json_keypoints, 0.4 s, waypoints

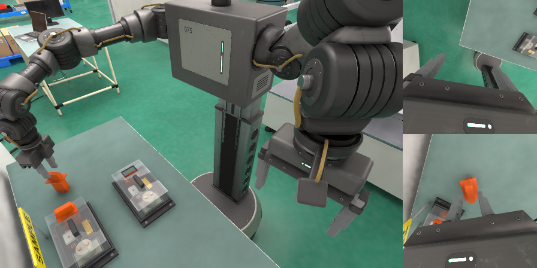R 653 -264 118, 0 0 -100, -76 -65 0, 36. L 422 455 406, 0 0 -100, 0 -100 0, 110. Base. Camera 662 484 719, -55 -52 -65, -68 74 -2
{"right": {"points": [653.8, -264.2, 238.1, 674.8, -245.7, 118.1, 632.0, -282.5, 118.2]}, "left": {"points": [422.3, 455.4, 526.1, 422.3, 390.3, 406.1, 422.2, 520.3, 406.1]}, "base": [0.0, 0.0, 0.000]}

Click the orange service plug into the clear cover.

{"right": {"points": [653.5, -266.0, 204.8, 674.6, -247.7, 84.8, 631.5, -284.2, 84.9]}}
